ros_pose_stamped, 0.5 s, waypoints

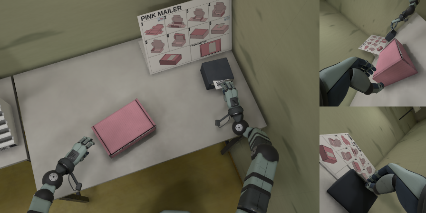R 600 -530 879, 86 -20 -47, 45 -10 89, 0, tips 13 33 104, 17 44 106, 4 44 105, -11 42 103. L 608 105 903, 25 -40 -88, -45 76 -47, 36, tips 13 -15 104, 17 -64 105, 3 -64 105, -11 -64 102. Base. Camera 258 -30 2143, 29 -15 -95, -46 -89 0
right_pose: {position: {x: 0.5998, y: -0.5302, z: 0.8789}, orientation: {x: 0.670, y: 0.533, z: 0.320, w: 0.406}}
right_gripper: {position: 0.0000}
right_thumb: {thumb_x: 0.0129, thumb_y: 0.0333, thumb_z: 0.1041}
right_index: {index_x: 0.0172, index_y: 0.0435, index_z: 0.1057}
right_middle: {middle_x: 0.0036, middle_y: 0.0439, middle_z: 0.1050}
right_ring: {ring_x: -0.0107, ring_y: 0.0422, ring_z: 0.1026}
left_pose: {position: {x: 0.6082, y: 0.1046, z: 0.9030}, orientation: {x: -0.259, y: 0.935, z: -0.233, w: 0.067}}
left_gripper: {position: 0.0360}
left_thumb: {thumb_x: 0.0125, thumb_y: -0.0152, thumb_z: 0.1042}
left_index: {index_x: 0.0175, index_y: -0.0635, index_z: 0.1053}
left_middle: {middle_x: 0.0030, middle_y: -0.0640, middle_z: 0.1049}
left_ring: {ring_x: -0.0105, ring_y: -0.0643, ring_z: 0.1020}
base: {forward: 0.0000, left: 0.0000, turn_left: 0.000}

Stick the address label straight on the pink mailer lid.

right_pose: {position: {x: 0.5993, y: -0.5302, z: 0.8813}, orientation: {x: 0.671, y: 0.533, z: 0.320, w: 0.405}}
right_thumb: {thumb_x: 0.0146, thumb_y: 0.0493, thumb_z: 0.0978}
right_index: {index_x: 0.0165, index_y: 0.0329, index_z: 0.1015}
right_middle: {middle_x: 0.0037, middle_y: 0.0400, middle_z: 0.1032}
right_ring: {ring_x: -0.0098, ring_y: 0.0384, ring_z: 0.1010}
left_pose: {position: {x: 0.6081, y: 0.1044, z: 0.9031}, orientation: {x: -0.259, y: 0.935, z: -0.233, w: 0.067}}
left_thumb: {thumb_x: 0.0127, thumb_y: -0.0157, thumb_z: 0.1042}
left_index: {index_x: 0.0174, index_y: -0.0629, index_z: 0.1055}
left_middle: {middle_x: 0.0030, middle_y: -0.0635, middle_z: 0.1049}
left_ring: {ring_x: -0.0106, ring_y: -0.0641, ring_z: 0.1020}
